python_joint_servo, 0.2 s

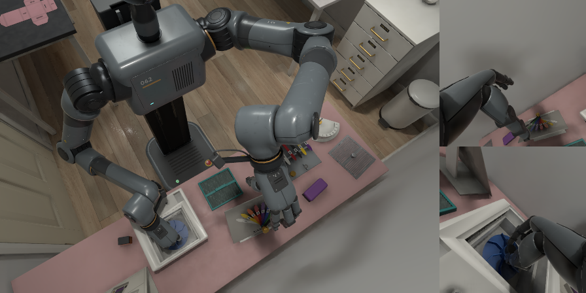R joints -7 35 -18 123 19 -66 22, 490 -240 57, 0 1 -100, 98 18 0, 9, tips 16 28 123, 25 63 125, 6 44 64, -14 43 57. L joints 102 50 -63 83 -104 89 -126, 591 12 462, 0 0 -100, -100 0 0, 96, tips 17 13 122, 29 -106 123, 6 -107 125, -18 -107 121. Torso joints 696. Base. Camera 612 -144 1043, -31 23 -92, 54 84 3
right.servo_j([-0.125, 0.616, -0.314, 2.144, 0.332, -1.154, 0.377])
right.gripper.move(0.009)
right.move_thumb(0.016, 0.028, 0.123)
right.move_index(0.025, 0.063, 0.125)
right.move_middle(0.006, 0.044, 0.064)
right.move_ring(-0.014, 0.043, 0.057)
left.servo_j([1.774, 0.871, -1.101, 1.448, -1.811, 1.548, -2.192])
left.gripper.move(0.096)
left.move_thumb(0.017, 0.013, 0.122)
left.move_index(0.029, -0.106, 0.123)
left.move_middle(0.006, -0.107, 0.125)
left.move_ring(-0.018, -0.107, 0.121)
torso.move(0.696)
base.move(0.000, 0.000, 0.000)

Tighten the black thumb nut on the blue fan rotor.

right.servo_j([-0.130, 0.514, -0.339, 2.133, 0.119, -1.234, 0.571])
right.gripper.move(0.000)
right.move_thumb(0.018, 0.031, 0.122)
right.move_index(0.024, 0.058, 0.124)
right.move_ring(-0.013, 0.043, 0.057)
